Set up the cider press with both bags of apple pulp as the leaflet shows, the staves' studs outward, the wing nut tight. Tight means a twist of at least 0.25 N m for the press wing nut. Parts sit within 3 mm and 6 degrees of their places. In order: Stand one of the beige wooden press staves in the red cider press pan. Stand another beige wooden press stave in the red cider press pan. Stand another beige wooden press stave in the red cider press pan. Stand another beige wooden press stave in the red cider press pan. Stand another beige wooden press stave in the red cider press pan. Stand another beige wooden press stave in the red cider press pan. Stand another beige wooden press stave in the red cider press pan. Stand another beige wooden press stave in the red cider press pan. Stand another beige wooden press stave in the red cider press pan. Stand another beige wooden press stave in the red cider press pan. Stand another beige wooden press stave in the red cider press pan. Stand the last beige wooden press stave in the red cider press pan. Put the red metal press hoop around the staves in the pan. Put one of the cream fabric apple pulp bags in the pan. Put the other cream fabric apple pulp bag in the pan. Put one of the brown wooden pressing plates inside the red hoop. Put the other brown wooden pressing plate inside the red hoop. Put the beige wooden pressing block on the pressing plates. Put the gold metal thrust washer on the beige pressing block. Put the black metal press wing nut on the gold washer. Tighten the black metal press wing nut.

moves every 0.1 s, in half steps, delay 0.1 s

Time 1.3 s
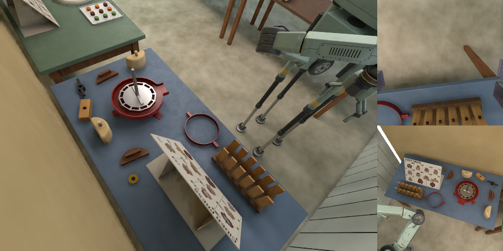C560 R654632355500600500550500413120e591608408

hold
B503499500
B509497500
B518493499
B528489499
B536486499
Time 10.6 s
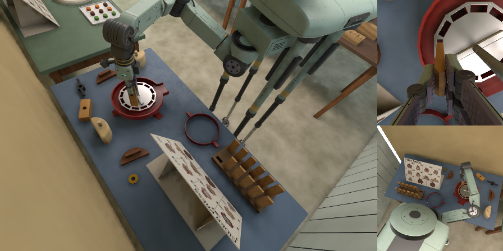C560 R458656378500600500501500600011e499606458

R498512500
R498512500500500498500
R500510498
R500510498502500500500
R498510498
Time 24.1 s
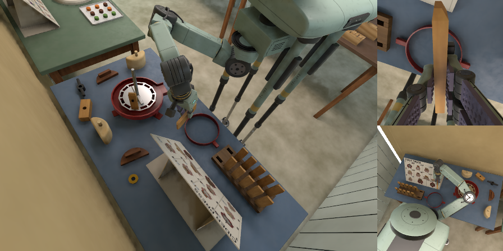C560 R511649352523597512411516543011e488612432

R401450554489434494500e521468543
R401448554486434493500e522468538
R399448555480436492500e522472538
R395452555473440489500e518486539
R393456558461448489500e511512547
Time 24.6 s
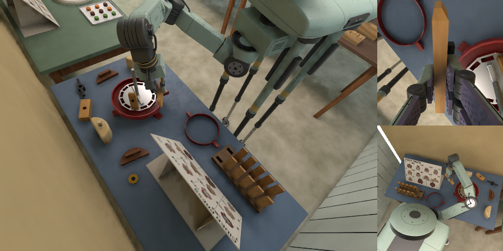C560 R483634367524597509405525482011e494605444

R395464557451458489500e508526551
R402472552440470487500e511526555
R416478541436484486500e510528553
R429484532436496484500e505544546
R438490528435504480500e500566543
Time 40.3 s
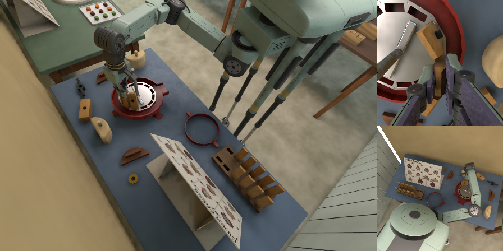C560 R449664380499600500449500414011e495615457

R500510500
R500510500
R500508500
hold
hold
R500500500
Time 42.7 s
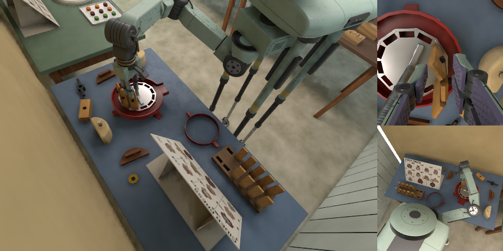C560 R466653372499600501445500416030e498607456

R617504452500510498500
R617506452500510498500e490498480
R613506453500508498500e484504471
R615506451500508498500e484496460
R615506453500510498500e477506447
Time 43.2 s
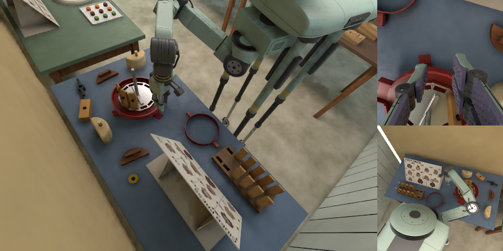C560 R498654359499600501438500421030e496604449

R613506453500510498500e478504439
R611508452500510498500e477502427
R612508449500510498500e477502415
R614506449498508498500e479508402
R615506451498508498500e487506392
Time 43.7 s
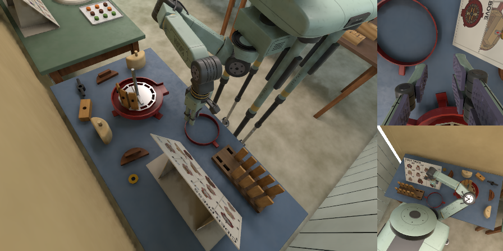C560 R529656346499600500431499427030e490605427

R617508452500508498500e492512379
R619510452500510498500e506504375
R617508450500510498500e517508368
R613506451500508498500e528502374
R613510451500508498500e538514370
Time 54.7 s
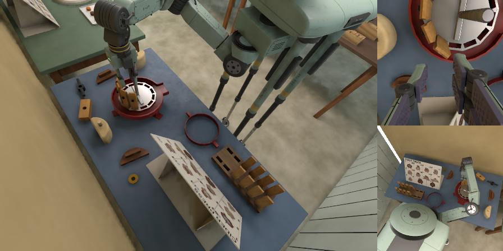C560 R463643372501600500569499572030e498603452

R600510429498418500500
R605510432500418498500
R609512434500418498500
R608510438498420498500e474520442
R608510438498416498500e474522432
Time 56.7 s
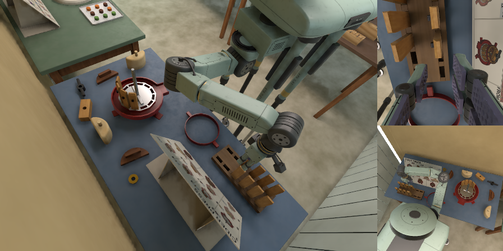C560 R574661305500600501420501440030e506616361

R499526494
R498516498
R498508500498502500500
hold
hold
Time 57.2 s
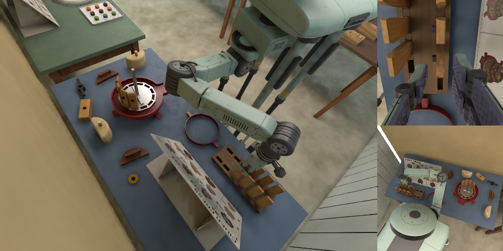C560 R575667304500600500422500438030e506617361

hold
R498516498
R496532501
R496544501
R498546502500502500500
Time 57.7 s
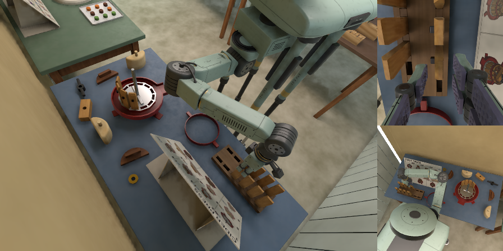C560 R574670304500600500422500438030e505619361

R500536500
R500522500
R500512500
R500506500500500500470
hold
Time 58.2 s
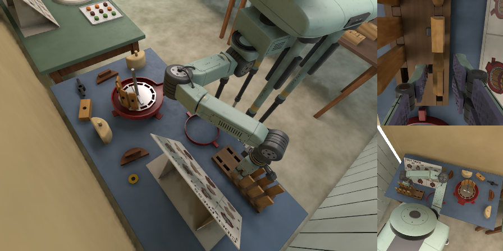C560 R574678304500600500421500439030e504623361

hold
hold
hold
hold
hold
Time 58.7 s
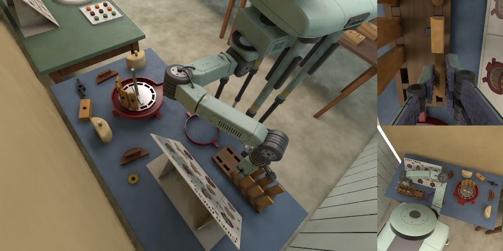C560 R574679304500600500421500439012e504623361

hold
R500498500
R500484500
R500466500
R500456500
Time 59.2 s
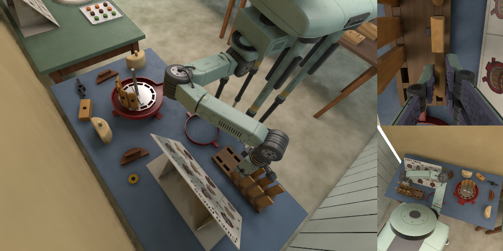C560 R574676304500600500421500439011e505621361

R496452503500502500500
R488438513500510500500
R477422527500524500500
R457426553502544500500
R437438576502564500500e458462588
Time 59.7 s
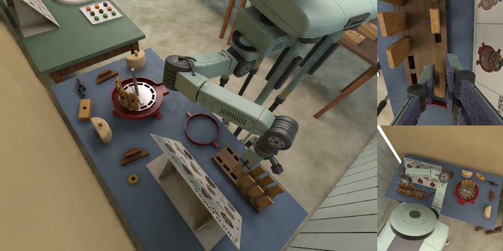C560 R570659308500600499414500450011e502611370

R427456586502576500500e452470607
R422472593502582500500
R421486597502586500500
R422492601502586500500
R422492603502586502500
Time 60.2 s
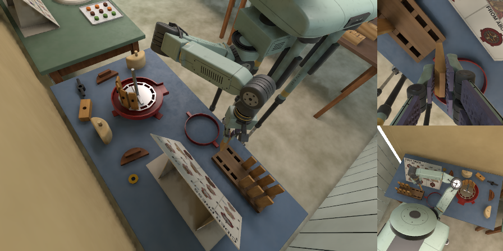C560 R552650330500600499401501513011e492605396

R422492601502584502500e497490649
R424492599502584500500e509500647
R421492597502586500500
R423492597504584499500
R423492597502584500500
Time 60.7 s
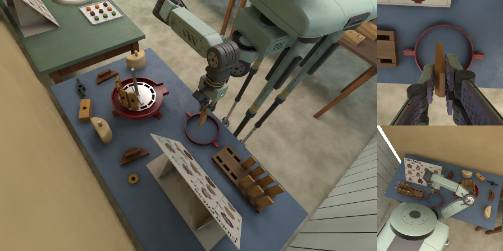C560 R529648360500600499447501585011e495603446

R419492597502586500500
R417492596502584500500
R417494596502584500500e573508604
R416496600502588502500e575508591
R413492595502588502500
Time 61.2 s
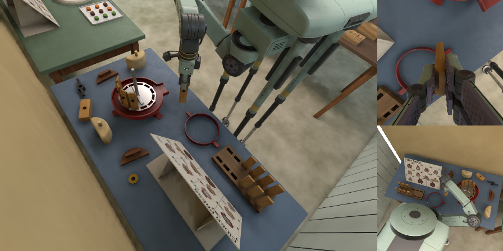C560 R507646387501600499525500597011e514605477

R413488584500588502500
R405486576500592502500e545492530
R397486567502592502500e515504513
R392492552502592502500e491504496
R390494534500592502500e480494482
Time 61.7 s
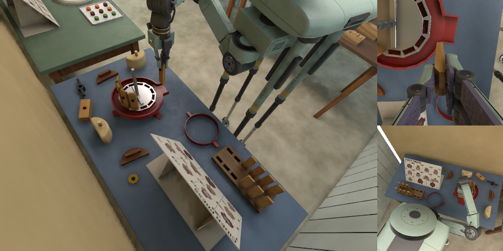C560 R482642408501600500589500545011e523604484

R386492512500588502500e464486462
R381496495502588502500e453480446
R382516482502582502500
R396538480501570504500
R424560484501550504500
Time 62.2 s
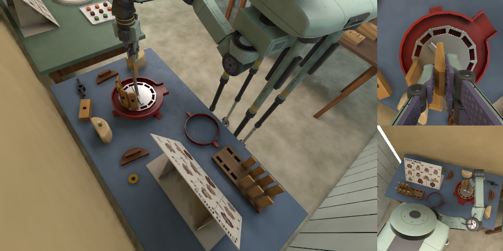C560 R454642409502600500596498473011e514601473

R453572489501530504500
R478558494
R493536497498504502500
R498522498
R500512498
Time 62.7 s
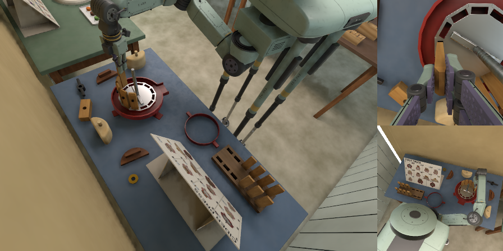C560 R443657407500600500586500449011e507606470

R500506498
hold
hold
hold
R500502500
R500506500
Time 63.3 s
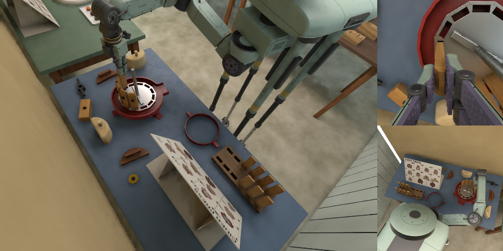C560 R442658407500600500586500449011e507606470

R500510498
R500512498
R500512500
R500510500498498498500
R500510500
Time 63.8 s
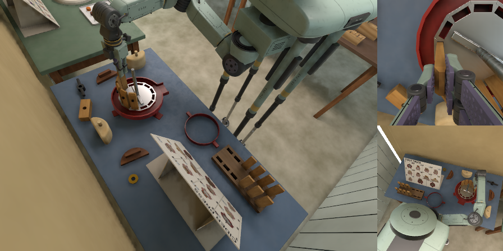C560 R442661407500600499586500449011e507607470

R500510500
R500510500
R500512500
R500512500
R500512500
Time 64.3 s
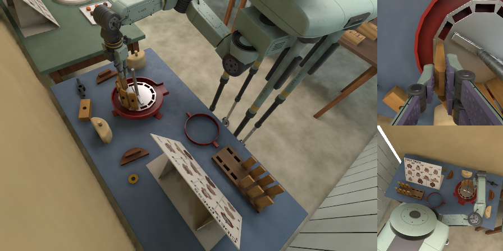C560 R442664407500600499586499449011e506609471

R500508500
hold
hold
R500500500
hold
hold
hold
R500500500500500500514
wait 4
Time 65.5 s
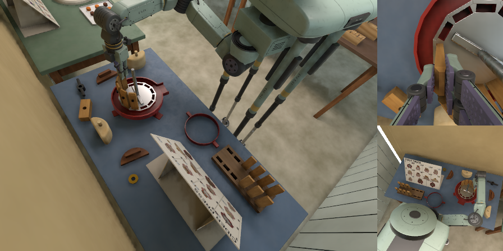C560 R442665407500600499586499450011e507609471

hold
hold
hold
R500498500
R500478500
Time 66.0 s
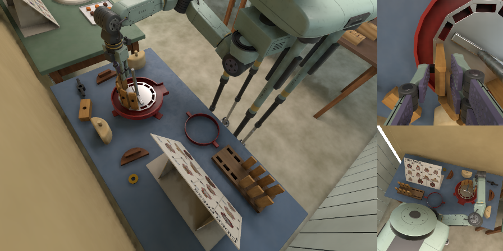C560 R442665407500600499586499449025e507609471

R500450500500500500505
R500416498
R499392496
R508390490500492500500
R521404484500482500500
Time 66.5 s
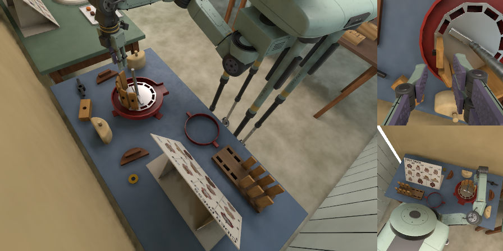C560 R443642406500600499587499451030e509599466

R549438468500458500500
R576472452500434500500e505498507
R596498440500418500500e500514512
R603510435500410500500e494520509
R607516434500408500500e486522501
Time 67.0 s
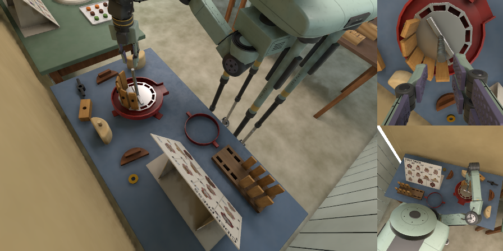C560 R464634392500600499599500512030e510598467

R609518434500408500500e478526492
R611520431500406500500e470528481
R607522432500408498500e463526469
R609520432500406498500e457526456
R610518429500406498500e453522440
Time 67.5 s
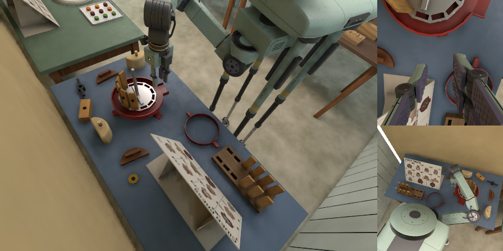C560 R493639374499600499555501584030e502604461

R610518427500406498500e452518424
R608518426500406500500e453516407
R606516428500408500500e458514398
R610516429500406498500e463514385
R609518432500408498500e470514380
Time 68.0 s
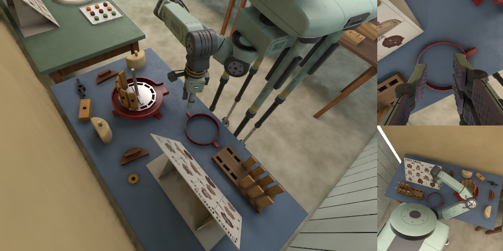C560 R522643355499600500471500596030e490608435

R609520432500406498500e480514367
R609518432500408498500e493512363
R611514433500406498500e506512356
R609514434500408498500e518516356
R607514434500408498500
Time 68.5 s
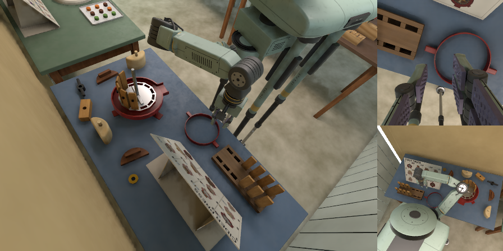C560 R549647338499600500411499545030e489610405

R609516432500406498500
R606516430498410498500e558504379
R603520435498412498500e563492398
R598526440498414498500
R577546454498436498500
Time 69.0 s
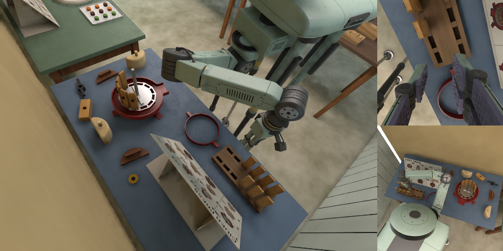C560 R578652320499600501408500461030e502611369

R551564470498460498500
R524558485498480498500
R509542494
R500524498
R498512498
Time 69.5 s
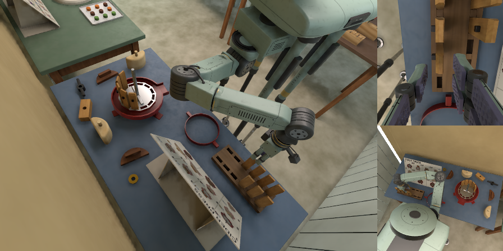C560 R588665314500600500422500438030e510618357

R498504498500500500500
R500502500
hold
hold
R498518502
R499536504500502500500
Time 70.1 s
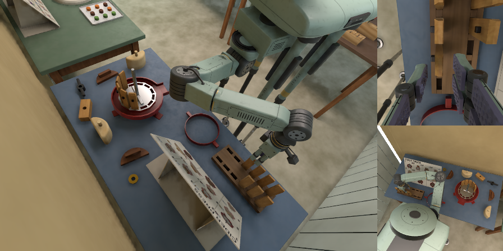C560 R588666314500600500422500438030e509619357

R499546504
R501546504
R500538502
R502524500
R500514500
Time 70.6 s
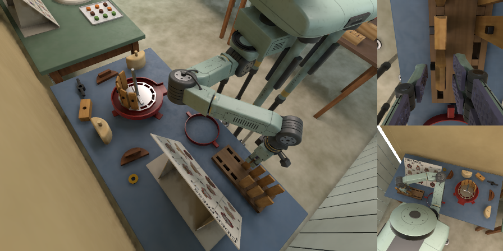C560 R588678315500600500421500438030e508624356

R500506500500500500470
R500502500
hold
hold
hold
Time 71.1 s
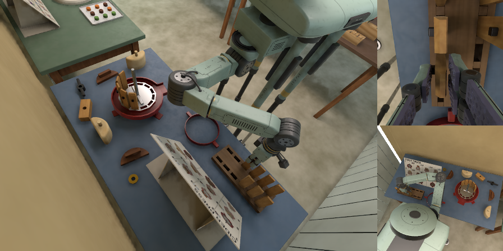C560 R588679315500600500421500438012e508624356

hold
hold
hold
R500496500
R500482500
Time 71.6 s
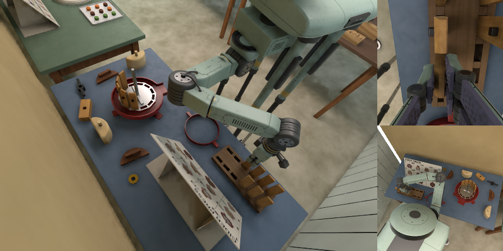C560 R588679315500600500421500438011e508624356

R500466500
R500456500
R496452503500498500500
R477442519500492500500e486484521
R455436539500486500500
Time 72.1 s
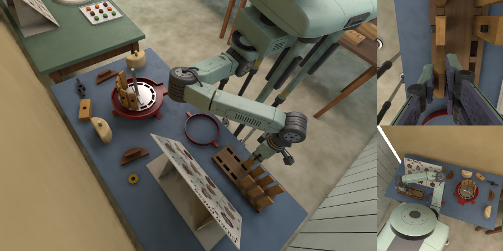C560 R587668316500600500422500437011e507619359

R432446558502480500500e450470577
R414460570502474502500e439472602
R404472574502472502500e435490615
R399478577502470500500e441498626
R397482579502470500500e451490644
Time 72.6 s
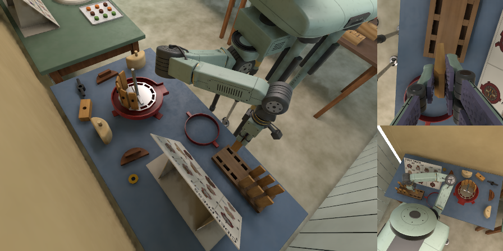C560 R566656333500600499438500422011e492615387

R398482581502470502500e465482656
R401482579502470502500e481488653
R401484579502468502500e494494654
R402488582502468502500e508498655
R401490585502470502500e525494660
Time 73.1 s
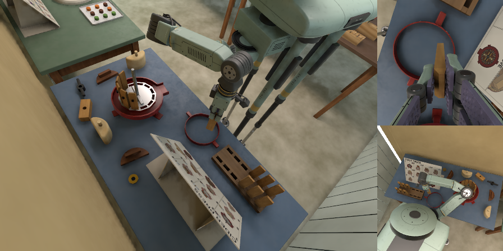C560 R539651355500600499463500407011e487613430

R404490582502470500500e542492649
R404488582502470500500e554490640
R406486580500470502500e562488620
R405486578500470502500e563492604
R403486578502470502500e564488587
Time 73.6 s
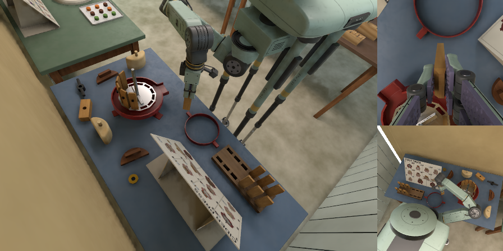C560 R513648377501600499490499400011e501612466

R397486579502470502500e563486573
R395484578500470502500e558484558
R396484573500470502500e545488540
R392486570500470502500e529492525
R390488564500470502500e516492511
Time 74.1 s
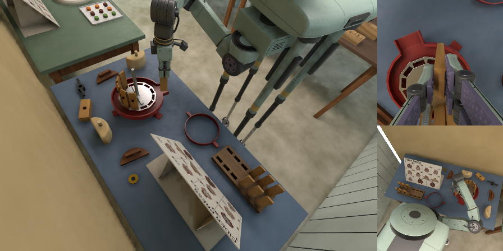C560 R485644398501600500519499402011e515610480

R388488555500470502500e495498495
R387490545503470504500
R395510535503474504500
R408532528500478502500
R438558516500486502500e487518494
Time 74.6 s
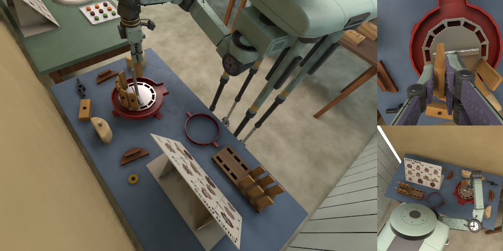C560 R457643411501600500544499410011e510613476

R463576509500492502500e501508504
R484564503e504512509
R496540499500498502500e502514508
R500522498
R500510500
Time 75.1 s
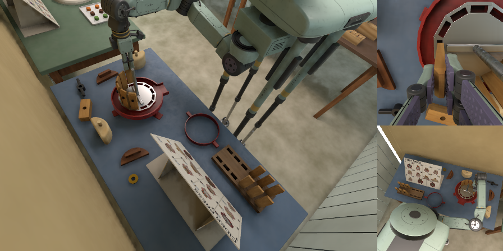C560 R450658413500600500549500413011e510616478

hold
hold
hold
R500502500
R500506500
R500510502
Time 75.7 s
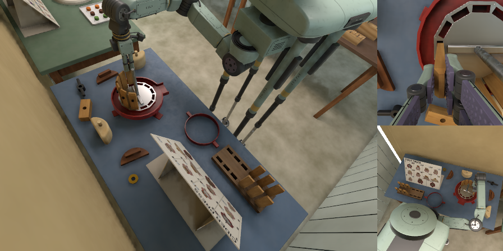C560 R450659413500600500549500413011e510617478

R502512502
R502512500500500502500
R500510500
R500510502
R500510502500502500500
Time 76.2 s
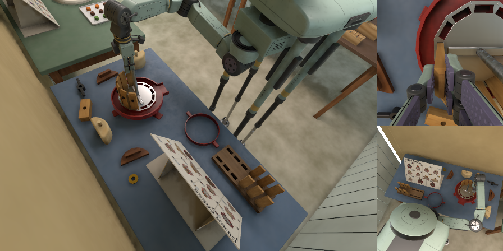C560 R450662413499600500549501413011e510618479

R500510502
R500510500
R500512500
R500512500
R502512500
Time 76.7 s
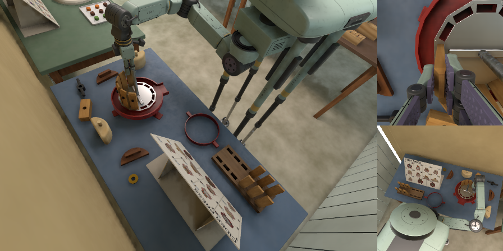C560 R450665414499600501548501413011e510619479

R502510500
hold
hold
R500500500500500500500
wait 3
R500502500500500500515
R500502500500500500514
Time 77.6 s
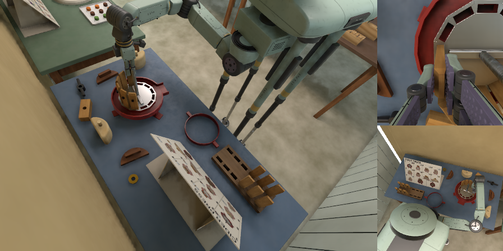C560 R450666414499600501548501413011e510620480

hold
hold
hold
hold
R500496500
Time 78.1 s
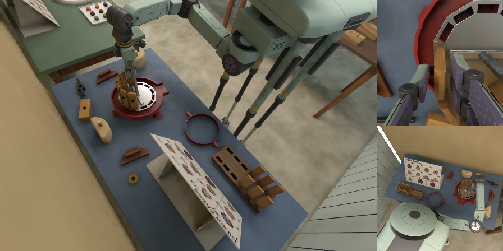C560 R450666414499600501548501413025e510620480

R500474500
R502448500500500500505
R516428499500502500500
R534420495500506500500
R568440493500514498500
